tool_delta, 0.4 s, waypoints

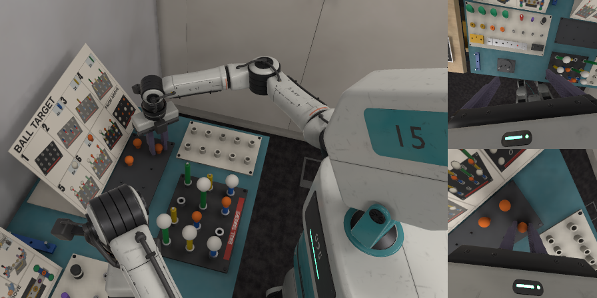R -145 1072 805, 0 100 0, 86 0 52, 30. L -105 733 251, 0 100 0, -4 0 100, 128. Camera 1949, 5 80 60, 100 -6 0

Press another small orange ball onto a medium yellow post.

R500500494500500500470
